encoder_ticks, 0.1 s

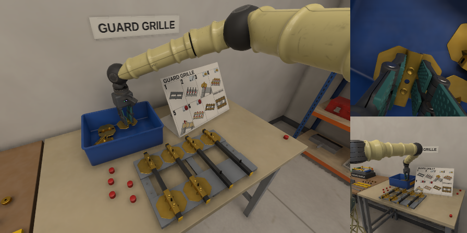R joints 89 56 66 70 98 67 41, 830 -572 79, 0 0 -100, 47 88 0, 20. Torso joints 747. Base. Camera 374 -73 555, 30 -75 -58, -92 -38 1
3061,2684,2803,2847,3166,2806,2515,20,747,0,0,2048

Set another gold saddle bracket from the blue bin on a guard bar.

3066,2686,2803,2848,3167,2812,2514,0,747,0,0,2048
